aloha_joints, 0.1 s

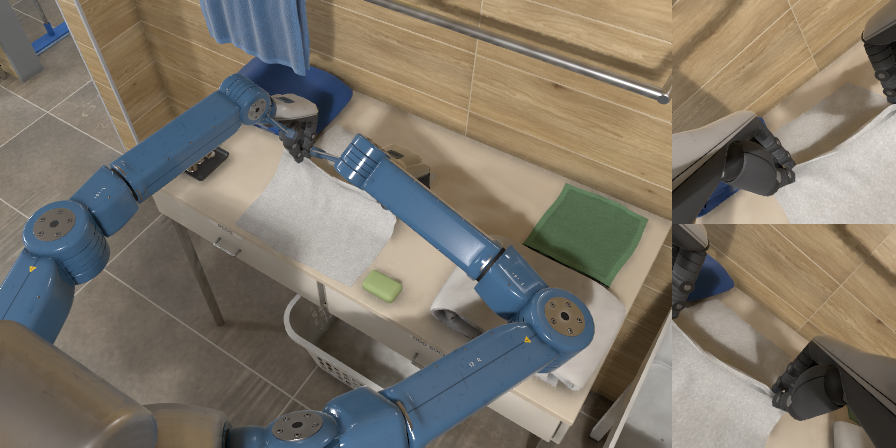R joints 52 66 -43 114 43 -99 77, 706 -509 959, 1 0 -100, 71 -71 1, 0, tips 21 55 178, 32 72 179, 6 70 177, -18 70 173, -40 73 155. L joints 91 -15 -89 38 83 -55 10, 879 -334 973, 0 1 -100, -71 71 1, 0, tips 21 -56 177, 31 -74 179, 5 -71 177, -18 -70 173, -39 -73 155. Torso joints 308. Camera -199 -312 2051, 62 -5 -79, -16 -98 -7
[1.589, -0.270, -1.545, 0.657, 1.452, -0.965, 0.171, 0.00, 0.021, -0.056, 0.177, 0.031, -0.074, 0.179, 0.005, -0.071, 0.177, -0.018, -0.070, 0.173, -0.039, -0.073, 0.155, 0.909, 1.160, -0.759, 1.985, 0.747, -1.726, 1.343, 0.00, 0.021, 0.055, 0.178, 0.032, 0.072, 0.179, 0.006, 0.070, 0.177, -0.018, 0.070, 0.173, -0.040, 0.073, 0.155, 0.308]

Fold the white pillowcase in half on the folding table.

[1.589, -0.268, -1.546, 0.661, 1.452, -0.965, 0.174, 0.00, 0.023, -0.078, 0.170, 0.028, -0.059, 0.174, 0.006, -0.068, 0.175, -0.018, -0.070, 0.173, -0.039, -0.073, 0.155, 0.909, 1.160, -0.759, 1.986, 0.746, -1.726, 1.343, 0.00, 0.025, 0.089, 0.164, 0.028, 0.054, 0.171, 0.007, 0.065, 0.173, -0.018, 0.070, 0.173, -0.039, 0.073, 0.155, 0.308]
